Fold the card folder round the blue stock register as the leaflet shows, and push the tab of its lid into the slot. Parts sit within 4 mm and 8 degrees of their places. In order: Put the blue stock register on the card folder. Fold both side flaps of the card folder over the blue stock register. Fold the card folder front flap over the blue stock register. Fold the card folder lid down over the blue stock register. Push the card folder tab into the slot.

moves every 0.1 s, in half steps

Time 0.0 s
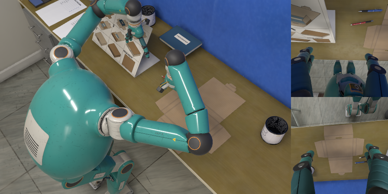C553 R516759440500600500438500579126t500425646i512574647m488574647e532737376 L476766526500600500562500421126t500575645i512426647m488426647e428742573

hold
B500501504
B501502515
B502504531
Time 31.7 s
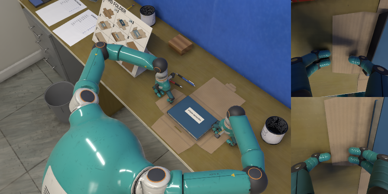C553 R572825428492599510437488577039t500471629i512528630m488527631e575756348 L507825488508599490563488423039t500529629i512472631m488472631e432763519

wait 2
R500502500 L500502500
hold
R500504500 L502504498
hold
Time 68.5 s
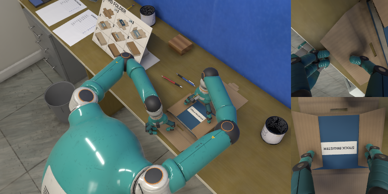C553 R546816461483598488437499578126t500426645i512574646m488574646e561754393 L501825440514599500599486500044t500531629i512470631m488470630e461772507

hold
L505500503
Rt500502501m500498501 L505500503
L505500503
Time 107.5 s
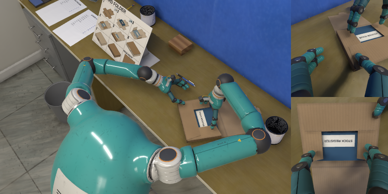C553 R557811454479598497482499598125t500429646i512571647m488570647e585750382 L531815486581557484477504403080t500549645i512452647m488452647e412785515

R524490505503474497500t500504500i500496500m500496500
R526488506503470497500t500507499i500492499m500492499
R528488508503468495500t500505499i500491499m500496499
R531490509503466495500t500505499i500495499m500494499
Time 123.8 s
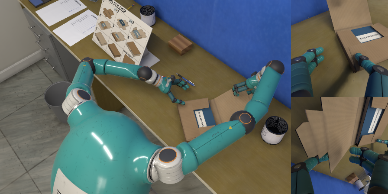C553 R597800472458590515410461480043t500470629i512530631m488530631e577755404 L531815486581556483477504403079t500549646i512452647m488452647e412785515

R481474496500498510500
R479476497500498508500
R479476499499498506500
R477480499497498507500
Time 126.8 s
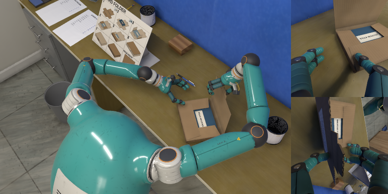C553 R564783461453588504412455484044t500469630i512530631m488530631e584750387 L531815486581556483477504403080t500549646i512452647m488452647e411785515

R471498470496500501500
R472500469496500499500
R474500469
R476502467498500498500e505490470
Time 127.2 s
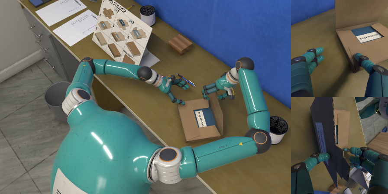C553 R557782454454589502412455484044t500469630i512530631m488530631e585749381 L531815486581556483477504403080t500549646i512452647m488452647e411785515

R478504466496500499500
R478504466497500497500
R477504464497500497500
R477506464
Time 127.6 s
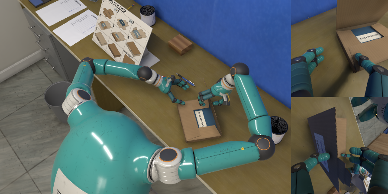C553 R552783446457590500411457486044t500469630i512530631m488530631e586748374 L531815486581556483477504403079t500549645i512452647m488452647e412785515

R474508469498500498500
R471510474497500497500t500501501
R471512474497500497500
R472516476
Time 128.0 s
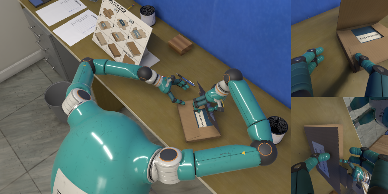C553 R546785440459591499410459486043t500470630i512530631m488530631e587747369 L531815486581556483477504403079t500549645i512452647m488452647e412785515

R470518476498500498500
R470520478497500497500
R473522480497500497500e500496490
R474526483498500498500t500499500
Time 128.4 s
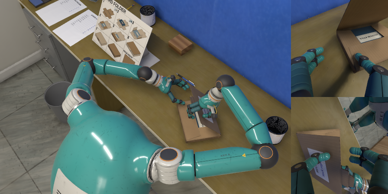C553 R540789435461592498409461487043t500470630i512530631m488530631e587747366 L531815486581556483477504403079t500549645i512452647m488452647e412785515

R473530488498500498500
R472534492495500497500
R472534494
R474534494498500498500
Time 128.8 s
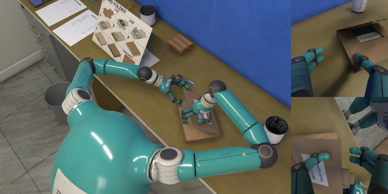C553 R534796433463593495408463488044t500469630i512530631m488530631e587750368 L531815486581556483477504403079t500549645i512452647m488452647e411785515

R478534495500500498500
R483534496
R485532497502500498500
R491526498
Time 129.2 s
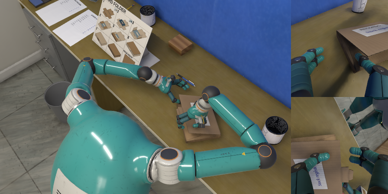C553 R530803431465593495407464488044t500469630i512530631m488530631e587753369 L531815486581556483477504403079t500549645i512452647m488452647e411785515

R496520499500500498500
R498512500500500498500
R498508502
hold
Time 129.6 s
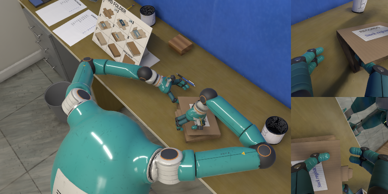C553 R529806431466594495407466488044t500469630i512530631m488530631e587754370 L531815486581556483477504403079t500549645i512452647m488452647e411785515

hold
hold
L500506500
L500502500
L500498500
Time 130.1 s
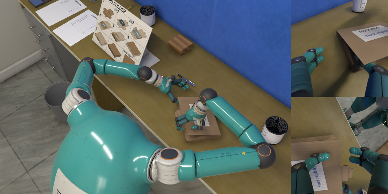C553 R529807431466594495407465488044t500469630i512530631m488530631e587754370 L531814486581557483477504403079t500548646i512452647m488452647e412785515

L500496500
L500496502t500499500
L499498506502498500500
L497500513504498499500
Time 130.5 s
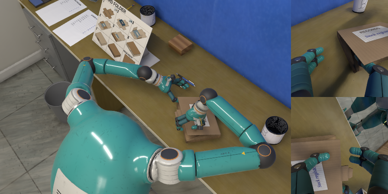C553 R529806431466594495407465488044t500469630i512530631m488530631e587754370 L531814486581557484478505403079t500548646i512452647m488452647e412784515

L492500520506496499500
L487500525506496501500
L482500527508496500500
L479502525508496500500
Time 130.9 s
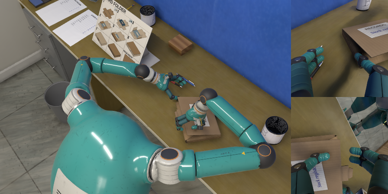C553 R529806431466594495407465488044t500469630i512530631m488530631e587754370 L527814492581557490481510402078t500548646i512452647m488452647e408783516

L478500521509496502500t500501500
L474498514509498504500
L468500505511500504500
L466502493512502506500
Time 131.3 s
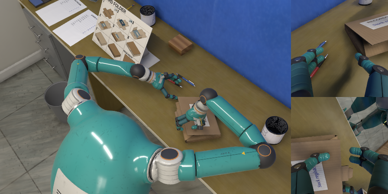C553 R529806431466594495407465488044t500469630i512530631m488530631e587754370 L522813494580559494481516403079t500548646i512452647m488452647e403780516

L468502487510502506500
L477502479510502506500
L483504471512504506500
L490504465510504506500
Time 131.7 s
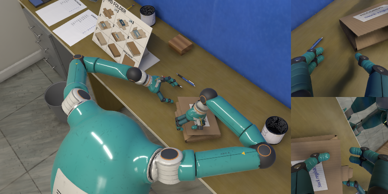C553 R529806431466594495407465488044t500469630i512530631m488530631e587754370 L516814489577564498478523405079t500548646i512452647m488452647e401780516

L495502462510504506500
L500500463510506506500
L503500467509506504500
L507502468509506502500e531504503
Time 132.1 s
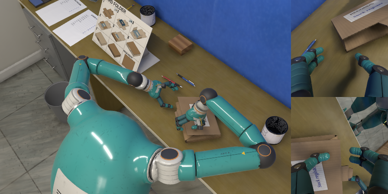C553 R529806431466594495407466488044t500469630i512530631m488530631e587754370 L516814481575566500474529408079t500548646i512452647m488452647e406782516

Re500494500 L510502465509506502500
L516500470509506504500
L518500473507504505500
R500502500500500500500 L520502479505504503500
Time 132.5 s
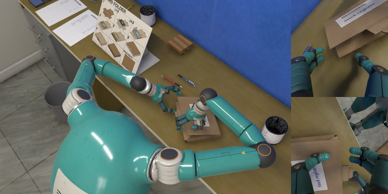C553 R529806431466594495407466488044t500469630i512530631m488530631e587753370 L520815475573568501469534411079t500549646i512452647m488452647e415783516

L518502488502504502500
L514500497
L510498500500502500500
L506498501
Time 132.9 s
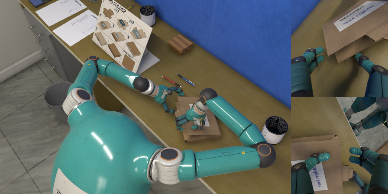C553 R529806432466594495407466488044t500469630i512530631m488530631e587753370 L522815474573569500467535412080t500549646i512452647m488452647e419784516

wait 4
Lt500499500
R498504498
R496508499
R496510499
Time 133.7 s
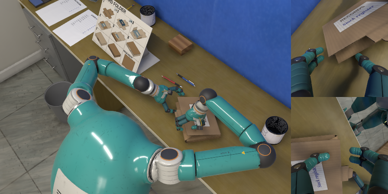C553 R529807431466594496407466488044t500469630i512530631m488530631e587753370 L523815474573569500467535412080t500549645i512452647m488452647e419783516

R494512499
R494512499
R496510501
R496510501
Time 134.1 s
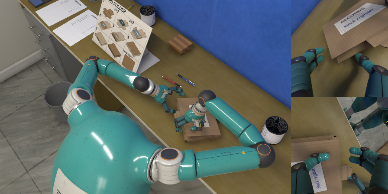C553 R528809431466594495407466488044t500469630i512530631m488530631e587755371 L523815474573569500467535412080t500549645i512452647m488452647e419784516

R498512500
R498512498 L502502500t500498500
R498512498
R498512500 L502500502
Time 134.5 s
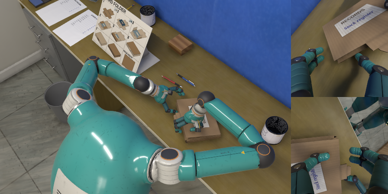C553 R527811431466594495407466488044t500469630i512530631m488530631e587756371 L523815474573569500467535412080t500549645i512452647m488452647e419784516

R500512500
R500512498 L504500501
R498512498
R498512500
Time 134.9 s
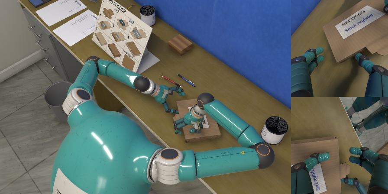C553 R527814431466594495407466488044t500469630i512530631m488530631e587757371 L523815474573569500467534412079t500549645i512452647m488452647e419784516

R500510500 L502500500
R500506500 L504500499
Lt500499500
hold
hold
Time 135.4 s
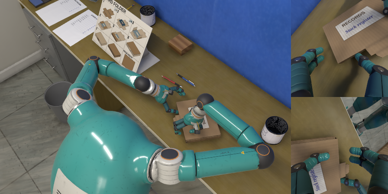C553 R527815431467594496407466488044t500469630i512530631m488530631e587758371 L523815474573569500467534412079t500548645i512452647m488452647e420784516

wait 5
Rt500501500 L504500499
hold
L506500501
R500504500
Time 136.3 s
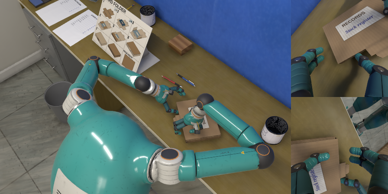C553 R527815431467594496407466488044t500469630i512530631m488530631e587758371 L524815474573569500467534412079t500549645i512452647m488452647e420784516

hold
R498506500
L502500500t500500501
R498506498t500500501 L498498500502502500500
L490496500504506499500
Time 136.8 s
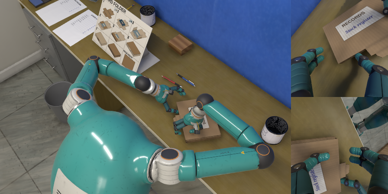C553 R527815431467594496406467488044t500469630i512530631m488530631e587758371 L524814474573569499466536413080t500549646i512452647m488452647e420783516

L481496496504514501500
L472496494507520503500
L475494487509522502500
L479494478507522503500t500500499
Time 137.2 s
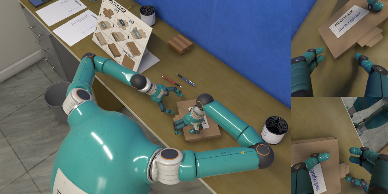C553 R527815431467594496406467488044t500469630i512530631m488530631e587758371 L518813471571570493453540421079t500549646i512452647m488452647e415779517

L483494471507522503500
L489494468506524501500
L492496467506522501500
L497496470506520501500
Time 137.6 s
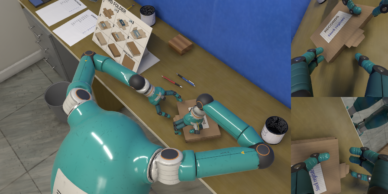C553 R527815431467594496406467488044t500469630i512530631m488530631e587758371 L516812464569571485441543432079t500549645i512452647m488452647e415776518

L501494467506518501500
L505492466506516499500
L509496467506516499500
L514498472506514501500
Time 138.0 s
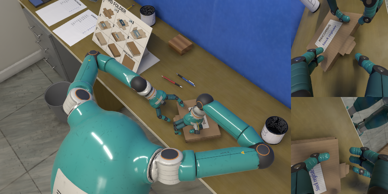C553 R527815431467594496406467488044t500469630i512530631m488530631e587758371 L517811457567571479433546442079t500549645i512452647m488452647e421776518

L514500480504510501500
L512500489500506500500
L505500497500502500500
L502500500
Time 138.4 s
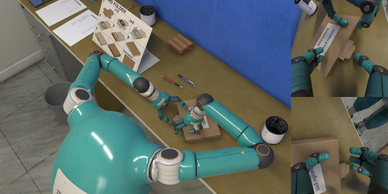C553 R527815431467594496406467488044t500469630i512530631m488530631e587758371 L519811455566572478431547445079t500549645i512452647m488452647e425776517

hold
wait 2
L502502500
L502502502
L504502501
